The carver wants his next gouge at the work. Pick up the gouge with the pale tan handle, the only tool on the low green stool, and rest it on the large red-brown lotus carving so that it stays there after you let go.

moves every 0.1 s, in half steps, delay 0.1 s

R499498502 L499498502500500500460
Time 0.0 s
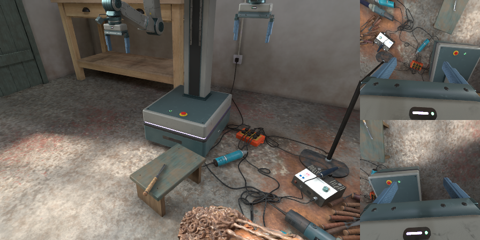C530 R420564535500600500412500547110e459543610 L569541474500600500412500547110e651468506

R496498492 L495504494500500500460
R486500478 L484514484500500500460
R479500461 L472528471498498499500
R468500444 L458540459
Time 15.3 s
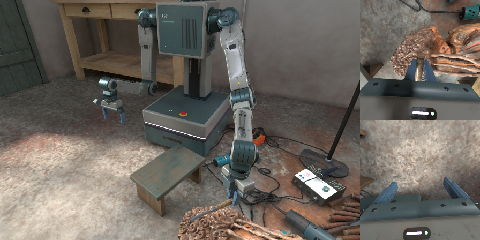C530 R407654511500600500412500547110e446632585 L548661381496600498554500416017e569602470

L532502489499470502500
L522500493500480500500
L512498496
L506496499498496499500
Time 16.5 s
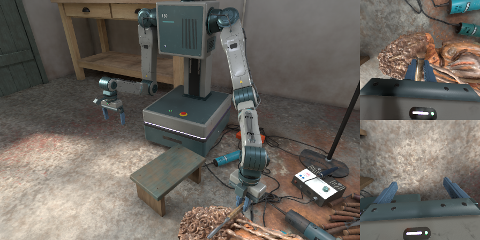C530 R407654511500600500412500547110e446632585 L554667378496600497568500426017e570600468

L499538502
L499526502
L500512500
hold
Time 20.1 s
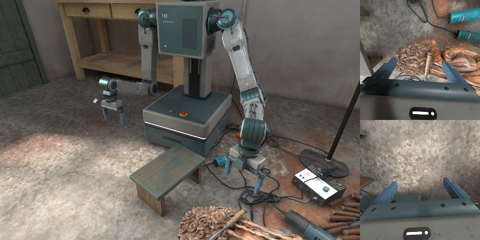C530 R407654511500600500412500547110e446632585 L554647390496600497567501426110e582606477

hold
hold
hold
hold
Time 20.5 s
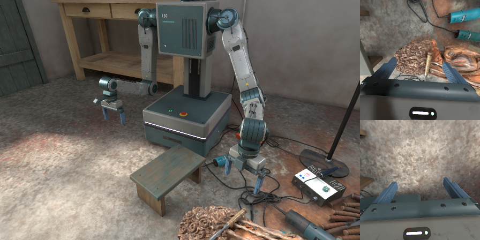C530 R407654511500600500412500547110e446632585 L554647390496600497567501426110e582606477

hold
hold
hold
hold
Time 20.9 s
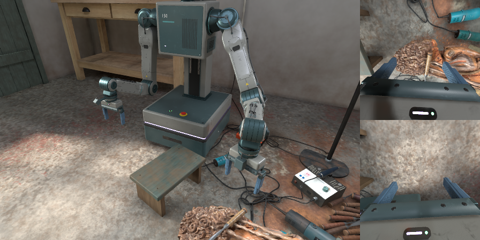C530 R407654511500600500412500547110e446632585 L554647390496600497567501426110e582606477

done
